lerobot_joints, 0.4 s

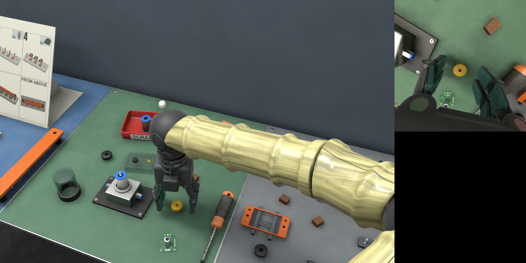R joints 109 47 61 109 -82 -72 -123, 713 -216 857, 0 0 -100, 0 -100 0, 65. Torso joints 576. Camera 156 -339 1613, 72 9 -68, 12 -99 -1
{"j1.pos": 109.2, "j2.pos": 47.0, "j3.pos": 60.8, "j4.pos": 108.6, "j5.pos": -82.1, "j6.pos": -72.1, "j7.pos": -122.9, "grip.pos": 58, "t1.pos": 576.4}

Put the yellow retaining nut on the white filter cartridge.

{"j1.pos": 108.9, "j2.pos": 46.7, "j3.pos": 60.4, "j4.pos": 108.5, "j5.pos": -82.4, "j6.pos": -71.6, "j7.pos": -122.8, "grip.pos": 58, "t1.pos": 576.2}
